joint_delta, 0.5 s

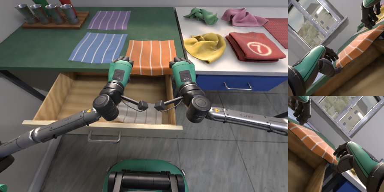R joints 64 56 -83 132 -29 -69 86, 541 -105 798, 71 0 -71, 70 18 70, 28, tips 15 25 124, 21 68 126, 4 68 125, -12 69 122, -28 72 109. L joints 39 46 -58 130 -33 -64 69, 540 85 798, 71 0 -70, -69 18 -70, 28, tips 15 -25 124, 21 -68 125, 4 -69 125, -12 -69 121, -28 -71 109. Torso joints 134. Base. Camera 198 3 1152, 52 3 -85, 4 -100 -1

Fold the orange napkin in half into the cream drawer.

R490492497482483508515510t500495500i500505500m500504500r500505500l500504500 L492494497482483513516512t500506500i500494500m500494500r500494500l500494500
